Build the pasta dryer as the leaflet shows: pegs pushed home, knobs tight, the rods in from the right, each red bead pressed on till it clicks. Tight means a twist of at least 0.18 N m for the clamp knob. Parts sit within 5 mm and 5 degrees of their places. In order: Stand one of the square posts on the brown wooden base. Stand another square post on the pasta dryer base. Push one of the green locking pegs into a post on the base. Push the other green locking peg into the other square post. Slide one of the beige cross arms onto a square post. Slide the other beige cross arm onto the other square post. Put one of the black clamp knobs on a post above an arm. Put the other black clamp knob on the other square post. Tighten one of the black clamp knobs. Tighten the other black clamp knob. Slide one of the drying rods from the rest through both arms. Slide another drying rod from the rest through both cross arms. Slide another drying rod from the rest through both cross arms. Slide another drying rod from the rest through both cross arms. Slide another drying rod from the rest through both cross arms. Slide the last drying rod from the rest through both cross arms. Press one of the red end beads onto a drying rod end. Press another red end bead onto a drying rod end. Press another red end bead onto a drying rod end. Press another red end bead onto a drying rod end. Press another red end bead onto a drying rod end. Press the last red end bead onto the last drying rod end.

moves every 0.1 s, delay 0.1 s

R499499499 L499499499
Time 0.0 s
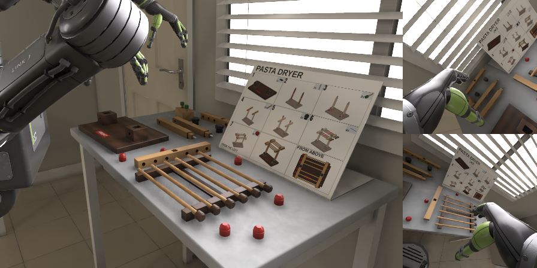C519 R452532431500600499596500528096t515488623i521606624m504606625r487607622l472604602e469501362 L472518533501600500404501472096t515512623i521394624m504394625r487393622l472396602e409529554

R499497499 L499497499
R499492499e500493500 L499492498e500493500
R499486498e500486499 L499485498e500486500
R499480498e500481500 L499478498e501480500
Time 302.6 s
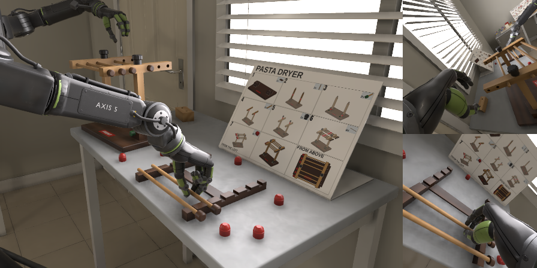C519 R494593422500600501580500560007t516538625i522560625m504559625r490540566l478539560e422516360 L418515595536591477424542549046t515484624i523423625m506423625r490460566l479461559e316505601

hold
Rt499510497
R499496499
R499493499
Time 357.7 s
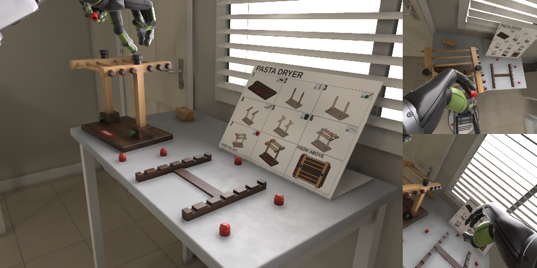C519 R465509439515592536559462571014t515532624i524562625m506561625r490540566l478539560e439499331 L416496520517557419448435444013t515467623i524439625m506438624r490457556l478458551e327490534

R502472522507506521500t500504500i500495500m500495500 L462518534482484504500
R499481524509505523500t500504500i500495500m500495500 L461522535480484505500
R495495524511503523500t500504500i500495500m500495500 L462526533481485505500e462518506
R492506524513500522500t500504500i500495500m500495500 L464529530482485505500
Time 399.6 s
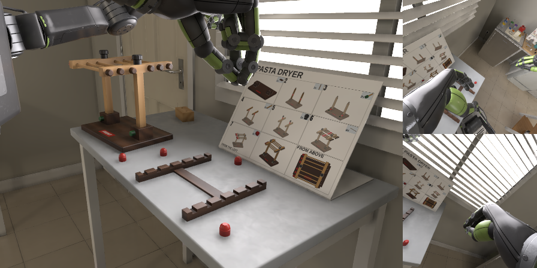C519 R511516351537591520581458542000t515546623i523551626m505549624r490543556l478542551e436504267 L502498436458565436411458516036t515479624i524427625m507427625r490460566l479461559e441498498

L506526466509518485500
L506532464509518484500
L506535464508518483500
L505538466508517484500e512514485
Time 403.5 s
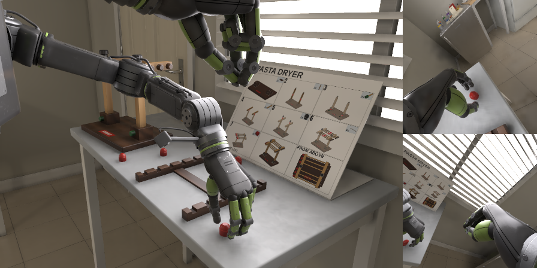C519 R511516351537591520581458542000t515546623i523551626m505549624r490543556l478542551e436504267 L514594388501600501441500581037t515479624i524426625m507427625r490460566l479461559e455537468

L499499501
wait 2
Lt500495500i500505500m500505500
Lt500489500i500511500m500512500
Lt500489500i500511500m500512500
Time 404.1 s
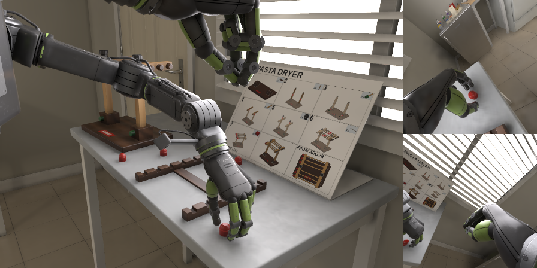C519 R511516351537591520581458542000t515546623i523551626m505549624r490543556l478542551e436504267 L514595388501600501441500581032t515476624i524429625m507430625r490460566l479461559e455537468

Lt500491500i499510500m500505500
Lt500498500i499505500m500504500
Li499501499m499502499
Lt501492497i499504498m499505498r500500498l500500498
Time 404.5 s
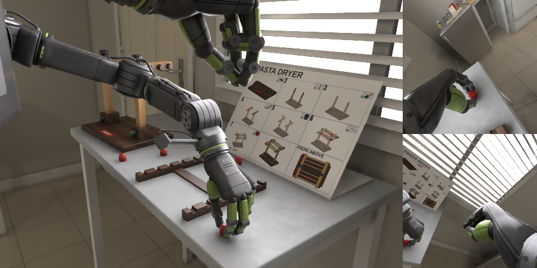C519 R511516351537591520581458542000t515546623i523551626m505549624r490543556l478542551e436504267 L514595388501600501441500581016t515470625i524438626m507439626r490460566l479461559e455537468

Lt501487495i499505498m499506497r500500497
R499499501 L499497501t501487496m500505498r500500497l501500497
R499501500 L499488501t501488496i499507498m500507497r500500497
R499503499 L499477501r500500497l501499497
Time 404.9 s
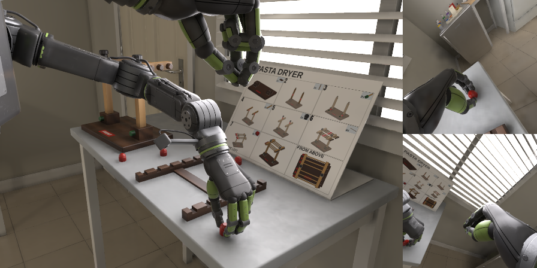C519 R511516351537591520581458542000t515546623i523551626m505549624r490543556l478542551e436504267 L514594388501600501441500581014t516468623i524438625m506440625r490460563l479461557e455536468

R498502499 L499466503499499501500t500487497r500500497
L498458507498497503500r500500497l500500498e504479509
L497452515496493507500t500486496i499507498r500499497l500500498e502475515
R499498501 L497449523495490510500t501485495i499508498m500508497l500500498
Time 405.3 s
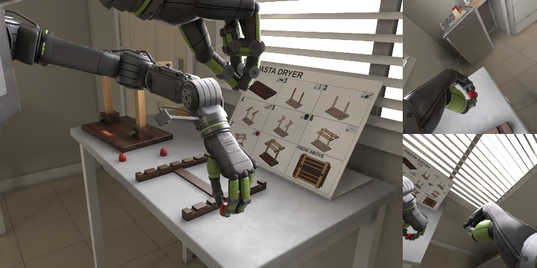C519 R511517350537591520581458542000t515546623i523551626m505549624r490543556l478542551e435505267 L513579389498600499439499579013t515468624i524438625m506440625r490460559l479460554e456528473

L497449526494488511500t501483494i499509497r500499498l500499498
L497449526494488511500m500509497
L496449526494488511500i498509497r499499499l500499499
L496450526493488512500m499509496l500499499
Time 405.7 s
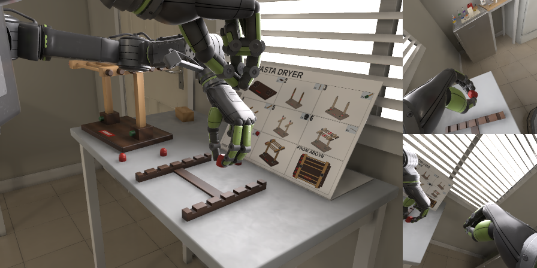C519 R511517350537591520581458542000t515546623i523551626m505549624r490543556l478542551e435504267 L512557400483598488426495567013t515467624i524439625m507440625r491459557l479459551e454519482

L496450528493487513500
L496451529493487513500r500499499e493479514
L496452531493486513500e493477514
L496453532493485513500
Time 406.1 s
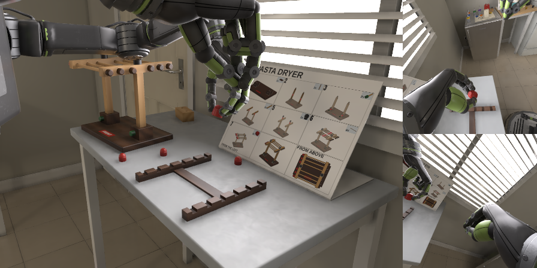C519 R511517350537591520581458542000t515546623i523551626m505549624r490543556l478542551e435504267 L510535411469591472416487552013t515467624i524439625m506440625r490458556l478459551e450510489

L496454534493485514500
L495453535492485515500
L495456536491484515500
L495457536491483516500
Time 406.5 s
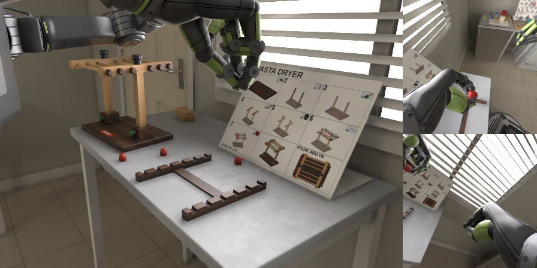C519 R511517350537591520581458542000t515546623i523551626m505549624r490543556l478542551e435504267 L508515425460579454410473533013t515467624i524439625m506440625r490458556l478459551e446503494

L495460536492484516500
L495464534492485515500
L495473526494488511500
L496481518496492507500
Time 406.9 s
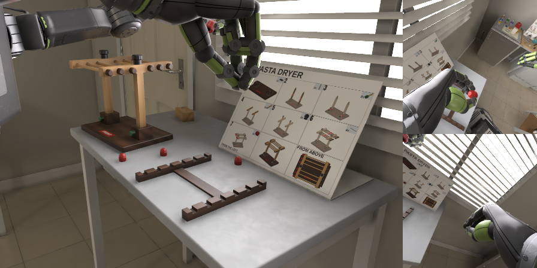C519 R511517350537591520581458542000t515546623i523551626m505549624r490543556l478542551e435504267 L506498439457562434412456516013t515467624i524439625m506440625r490458556l478459551e442497497

L498490508498496504500
L499496502e500494499
hold
hold
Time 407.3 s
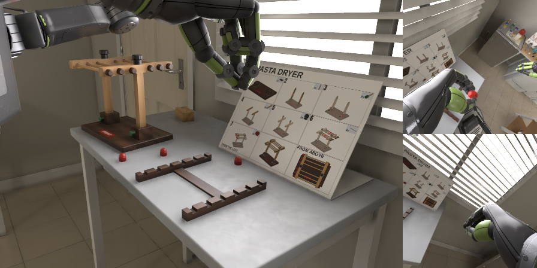C519 R511517351537591520581458542000t515546623i523551626m505549624r490543556l478542551e435504267 L506494442458558430413452512013t515467624i524439625m506440625r490458556l478459551e442495498

B500500501
B497504508
Lt500484494r500499500 B493511520
B487519535
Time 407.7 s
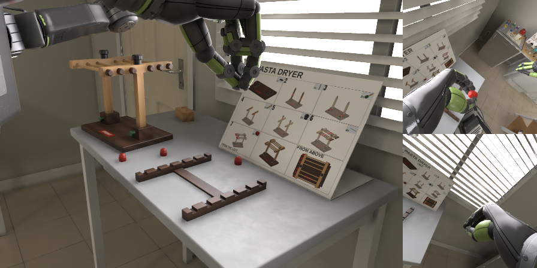C519 R511517353536591521580458543000t515546623i523551626m505549624r490543556l478542551e437504270 L504494444459558430413452511013t515467624i524439625m506440625r490458556l478459551e437495501

B482526549
B478531559
B475534566
B473536571
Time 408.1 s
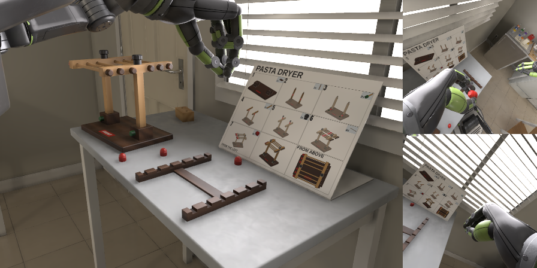C519 R505517385533591526572458555000t515546623i523551626m505549624r490543556l478542551e446504293 L484494475470558424412452498013t515467623i524439625m506440625r490457556l478459551e405495521

B473537571
B474536569
B476533564
B479528556
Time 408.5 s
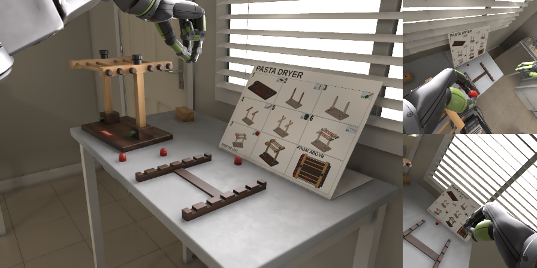C519 R489517425527591532559458569000t515546623i523551626m505549624r490543556l478542551e450504322 L449494508487558420415452479013t515467623i524439625m506440625r490457556l478459551e365495537

B483522544
B489516530
B495508515
hold
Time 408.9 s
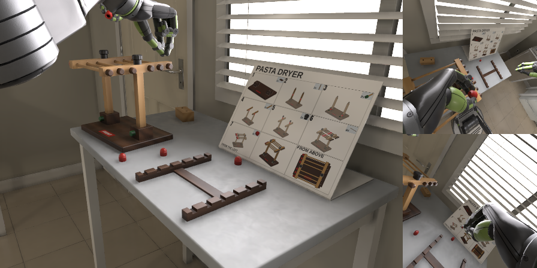C519 R475516446523591535550458576000t515546623i523551626m505549624r490543556l478542551e451504336 L426494524497558419418452469013t515467623i524439625m506440625r490457556l478459551e345495541

hold
L500499498
hold
hold
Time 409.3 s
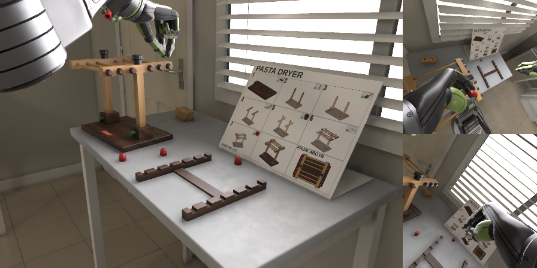C519 R477517445522591535551459576000t515546623i523551626m505549624r490543556l478542551e451504336 L428494523497558419418452469013t515467623i524439625m506440625r490457556l478459551e345495541

hold
hold
hold
hold
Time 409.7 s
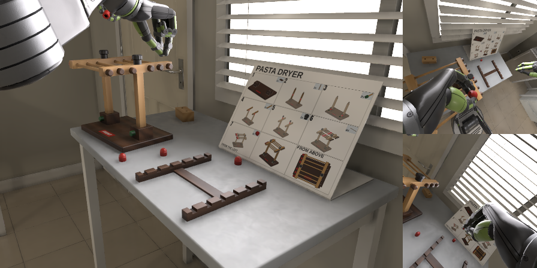C519 R476517446523591535550458576000t515546623i523551626m505549624r490543556l478542551e451504336 L427494523497558419418452469013t515467623i524439625m506440625r490457556l478459551e344495541

R500498500 L498499500
R500490502501502503500 L491501506498497501500t499484495i498509497
R502481506501504507500 L483503513494494503500
R504471512503506512500 L474507522491490506500
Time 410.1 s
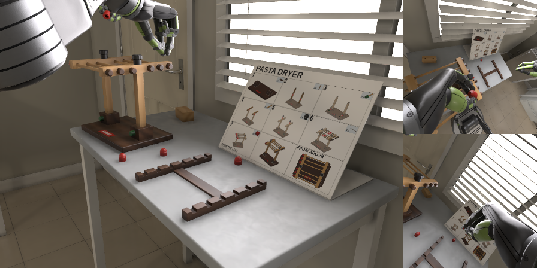C519 R477515446520591535553459574000t515546623i523551626m505549624r490543556l478542551e452503338 L425494525499556417420450467013t514467623i524439625m506440625r490457556l478459551e341497542

R505466518505508517500 L466510529488487508500
R503470523507507521500 L461511533486485508500
R499480526509505523500 L460511534486484509500
R495493526511503522500 L461512533486484509500e466507504
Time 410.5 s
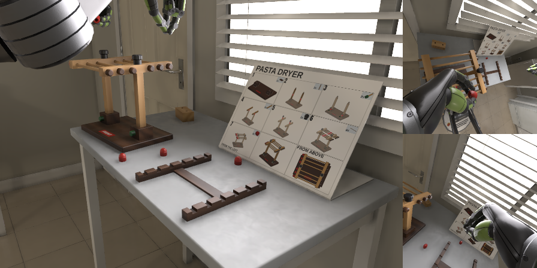C519 R478502455499591542570471565000t515546623i523551626m505549624r490543556l478542551e457499350 L412499537511540409433435463013t513468624i523439625m506440625r490457556l478459551e326503546

R491505526513501522500 L462514531485484509500
R488516527515499521500e504515507 L465519530485484510500
R485525528516498521500 L470525529485483510500t502483495
R483530528517497520500 L477532527485482510500
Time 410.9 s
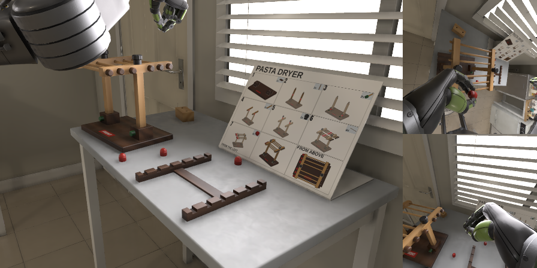C519 R473505468471576558578484561000t515546623i523551626m505549624r490543556l478542551e459505354 L397506552530522407453419466013t513468624i523439625m506440625r490457556l478459551e312507546

R482533528517496520500 L482537525484482511500
R481534528517496519500 L488541522484482511500
R481534529517496519500 L493544519486483510500
R480534529517496520500 L496542514487484509500
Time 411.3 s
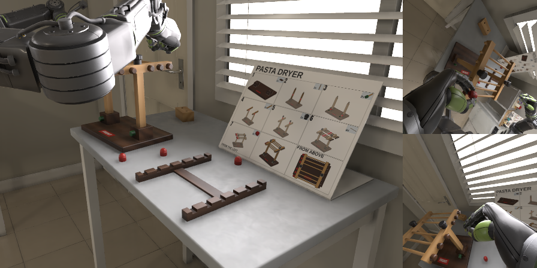C519 R464519482448547571578492562000t515546623i523551626m505549624r490543556l478542551e460519359 L391522563552507415475406477013t514468624i523439625m506440625r490457556l478459551e305513545

R481534528517496519500 L499536509488486508500
R481532526516496518500 L504523500493491506500
R484527523514497516500 L509509491497496503500
R488521516510498512500 L507501491
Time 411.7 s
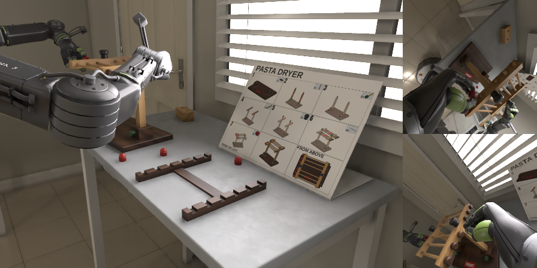C519 R456532495434512574575499566000t515546623i523551626m505549624r490543556l478542551e455541369 L392536567566501425487402488013t514468624i523439625m506440625r490457556l478459551e303516544

R493513509507499508500 L502499495
R496505504
hold
R499499499
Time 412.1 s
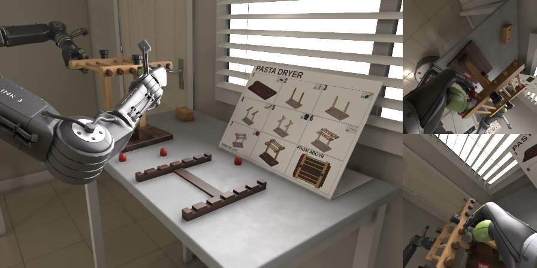C519 R453536499433499574574500567000t515546623i523551626m505549624r490543556l478542551e451550373 L394536565566501425488401488013t514468624i523439625m506440625r490457556l478459551e303516544

hold
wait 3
L500498498
R500498498 L501498497
hold
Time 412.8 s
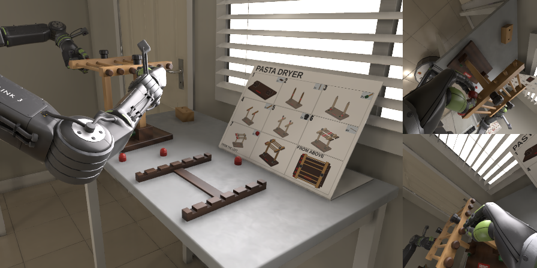C519 R453536499433500574574501567000t515546623i523551626m505549624r490543556l478542551e451550373 L394536565566501425488401488013t514468624i523439625m506440625r490457556l478459551e303516544

hold
hold
R498499499 L503499495
R496498499 L506499492
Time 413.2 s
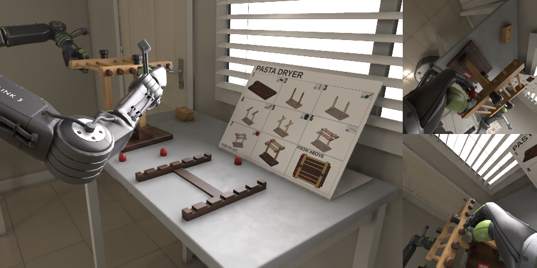C519 R453536499433500574574501567000t515546623i523551626m505549624r490543556l478542551e451550373 L394536564566501425488401488013t514468624i523439625m506440625r490457556l478459551e303516544

R497498499 L508498491
L508498491
L506498492500499500500
L505499493e500498500
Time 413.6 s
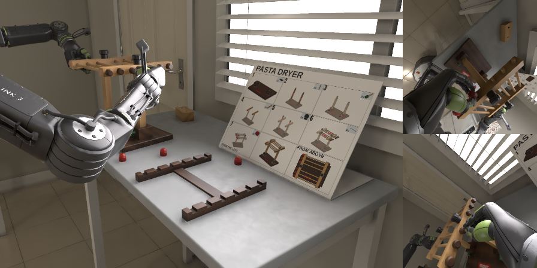C519 R452536499433500574574501567000t515546623i523551626m505549624r490543556l478542551e451549373 L398536561566501425488401488013t514468624i523439625m506440625r490457556l478459551e303517544

L504499494e502497501
L503498494
L502498495
hold
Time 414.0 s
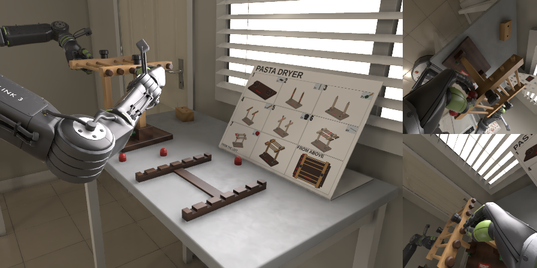C519 R452536499433500574574501567000t515546623i523551626m505549624r490543556l478542551e452549373 L399536560567501425488401488013t514468624i523439625m506440625r490457556l478459551e303516544

hold
hold
R497499501
R495499504
R494499505
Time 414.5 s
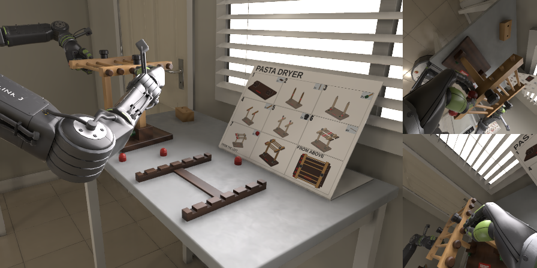C519 R451536500433499574574501567000t515546623i523551626m505549624r490543556l478542551e452549374 L399536559567501425488401488013t514468624i523439625m506440625r490457556l478459551e303516544

R494499504
R496498503
R497499501 L501498498t503483494m500509496
R498499500 L502498496
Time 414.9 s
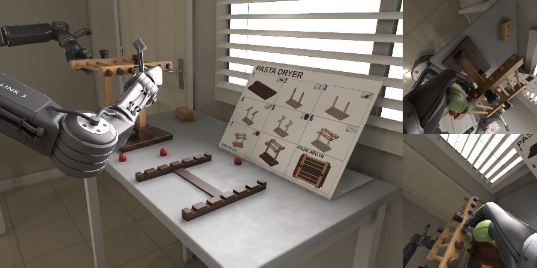C519 R450536502433500574574501567000t515546623i523551626m505549624r490543556l478542551e452548375 L400536560567501425488401488013t514468624i523439625m506440625r490457556l478459551e303516544

R497499500 L502499495
hold
hold
L502498496
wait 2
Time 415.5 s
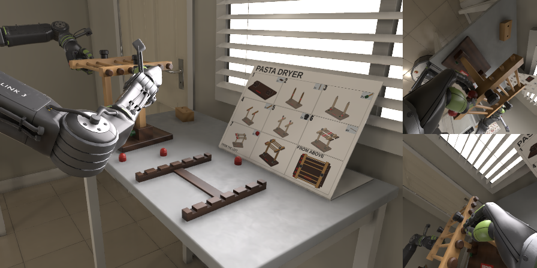C519 R450536502433500574574500567000t515546623i523551626m505549624r490543556l478542551e453548375 L400536559567501426488401488013t515468624i523439625m506441625r490457556l478459551e303516544

R499499499 L501498496t500483494
R501499496
R505499492 L501498497
R509499488
R509499488
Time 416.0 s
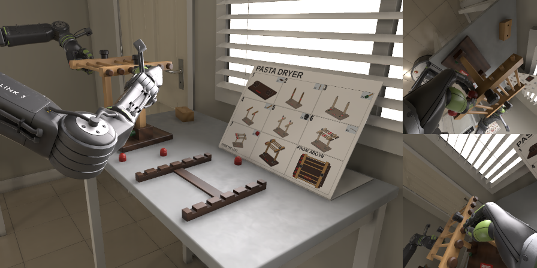C519 R451536500433500574574501567000t515546623i523551626m505549624r490543556l478542551e452549373 L400536559567501425488401488013t515468624i523439625m506440625r490457556l478459551e303516544

R506499490
R503499494
R501499497
hold
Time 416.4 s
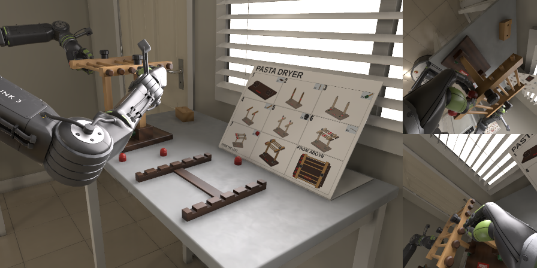C519 R454536497433500574574501567000t515546623i523551626m505549624r490543556l478542551e451550372 L400536559567501425488401488013t515468624i523439625m506440625r490457556l478459551e303516544

hold
L499499499
L498499500
hold
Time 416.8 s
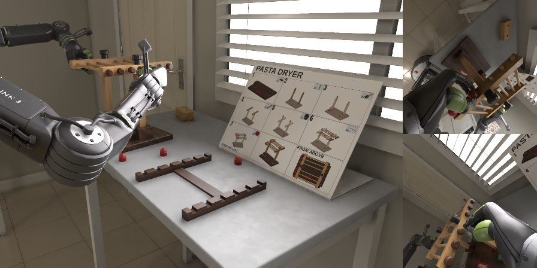C519 R454536497433500574574501567000t515546623i523551626m505549624r490543556l478542551e451550372 L400536559567501425488401488013t515468624i523439625m506440625r490457556l478459551e303516544

hold
hold
L499498499t500491497i499505498m500504498
Lt500499500i500501500m500501500
Lt500502500i500498500m500498500
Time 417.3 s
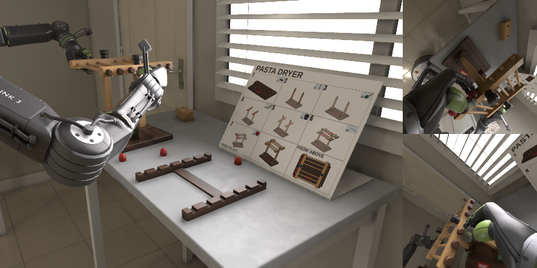C519 R454536497433500574574501567000t515546623i523551626m505549624r490543556l478542551e451550372 L400536560567501425488401488014t515469624i523439625m506440625r490457556l478459551e303516544

L498498500t500504500i500496500m500496500
L494498505t500507500i500492500m500491500r500501502l500501501
L489495510i500492500m500491500r500500504l500502505
L489481510i500496500m501495500r500501504l500501504
